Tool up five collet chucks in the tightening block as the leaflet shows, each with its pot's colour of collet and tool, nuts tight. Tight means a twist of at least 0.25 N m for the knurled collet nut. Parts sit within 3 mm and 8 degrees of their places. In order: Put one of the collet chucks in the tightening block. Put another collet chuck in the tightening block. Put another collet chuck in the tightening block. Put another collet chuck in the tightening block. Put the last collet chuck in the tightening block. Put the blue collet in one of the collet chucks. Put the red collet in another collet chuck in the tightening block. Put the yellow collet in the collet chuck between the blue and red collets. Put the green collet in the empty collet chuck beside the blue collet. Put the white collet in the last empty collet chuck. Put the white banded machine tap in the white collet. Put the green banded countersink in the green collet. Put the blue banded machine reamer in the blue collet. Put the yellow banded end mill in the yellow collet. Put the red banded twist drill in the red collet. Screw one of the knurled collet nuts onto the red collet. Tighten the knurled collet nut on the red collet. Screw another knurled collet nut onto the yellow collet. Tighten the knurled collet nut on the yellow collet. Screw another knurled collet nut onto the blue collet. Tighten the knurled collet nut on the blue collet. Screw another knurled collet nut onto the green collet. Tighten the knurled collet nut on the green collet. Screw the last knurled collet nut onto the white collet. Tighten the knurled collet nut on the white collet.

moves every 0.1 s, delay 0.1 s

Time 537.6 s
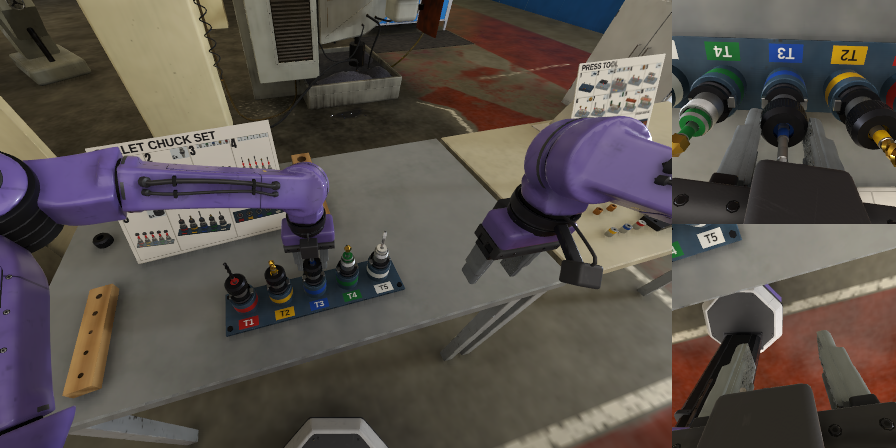C548 R561592307499600499599501517059e624546252 L486624331501600502401501489041e411546300 E500549

hold
hold
hold
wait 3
L500500500500502500500
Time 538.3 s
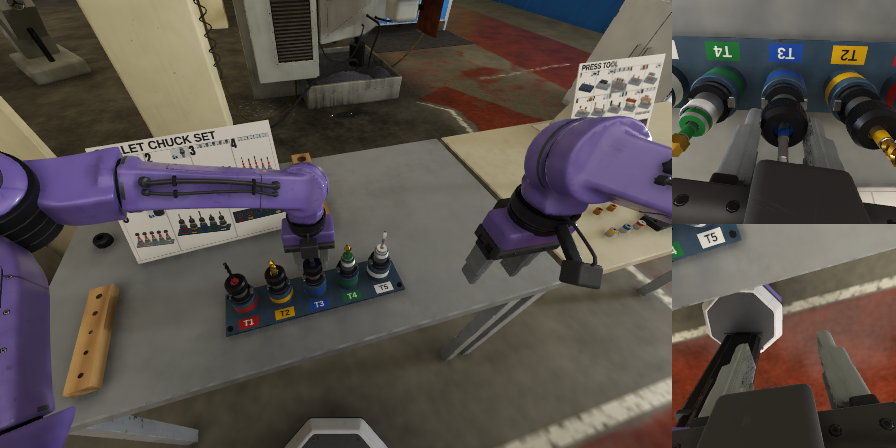C548 R561592307499600499599501517059e624546252 L486624331501600502401501489041e411546300 E500549

L500500500500508500500
L500500500500515500500
L500500500500519500500
L500500500500521500500
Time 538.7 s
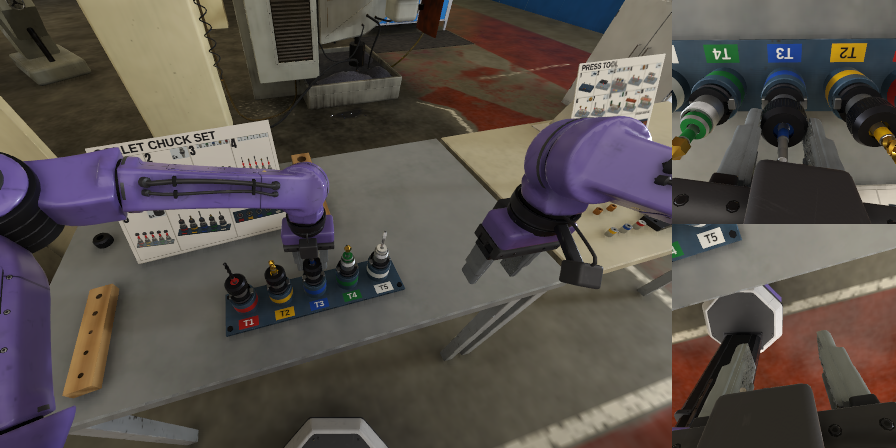C548 R561592307499600499599501517059e624546252 L486624331501600502400501495041e411547301 E500549

L500500500500521500500
L500500500500522500500
L500500500500522500500
L500500500500522500500
